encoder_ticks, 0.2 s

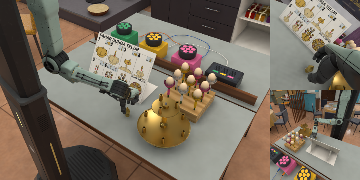R joints 70 -9 98 37 -91 -93, 293 -229 70, 0 1 -100, 92 39 0, 56, tips 20 18 149, 31 94 150, 8 93 150, -13 48 79. Torso joints 837. Base. Camera -371 -978 1060, 52 54 -66, 72 -69 0
2845,1948,3159,2469,1009,990,56,20,18,149,31,94,150,8,93,150,-13,48,79,837,0,0,2048

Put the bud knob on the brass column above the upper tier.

2846,1952,3112,2469,1048,962,57,19,17,149,31,94,150,8,93,150,-13,48,80,837,0,0,2048
